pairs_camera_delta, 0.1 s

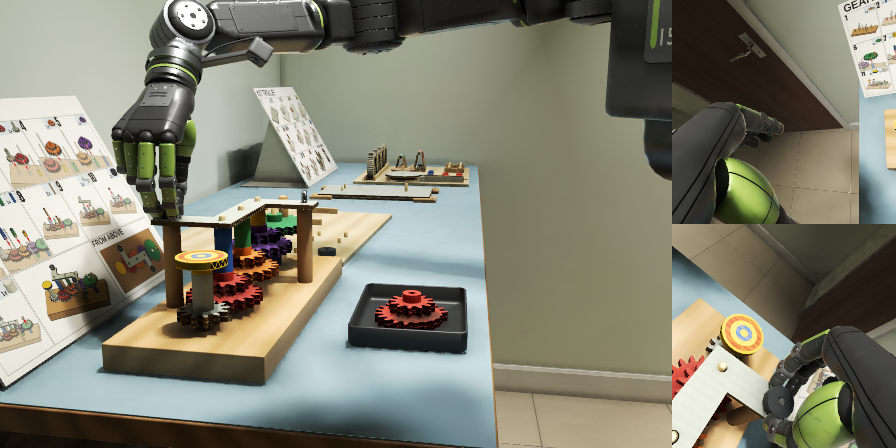R -186 -22 789, 0 98 22, -14 21 -97, 22, tips 14 29 123, 24 65 125, 6 66 125, -10 40 63, -21 39 57. L 32 -281 544, 0 98 20, 93 -8 35, 96, tips 15 12 123, 21 -106 124, 4 -106 125, -13 -107 122, -28 -104 102. Base. Camera 1108, 0 -98 -20

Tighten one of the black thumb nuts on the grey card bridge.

R: position x=+1 y=+0 z=-2 rotation rx=-0.6 ry=+19.7 rz=+4.2 grip=-15 thumb thumb_x=+3 thumb_y=+14 thumb_z=-4 index index_x=-1 index_y=-8 index_z=-2 middle middle_x=+0 middle_y=-8 middle_z=-3 ring ring_x=+0 ring_y=+0 ring_z=-3 little little_x=+1 little_y=+1 little_z=-3 | L: position x=+0 y=+0 z=-1 | base forward=+0 left=+0 turn_left=+0.0
